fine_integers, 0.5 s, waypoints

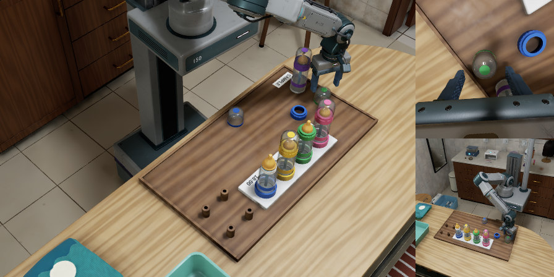R 484 201 84, 0 0 -100, -35 -94 0, 70. Base. Camera 1181 -906 1260, -49 43 -76, 65 76 1
48420,20091,8369,-30875,5640,27,7049,0,0,0

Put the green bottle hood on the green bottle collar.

48547,20028,4686,-30869,5668,23,7049,6,-3,1
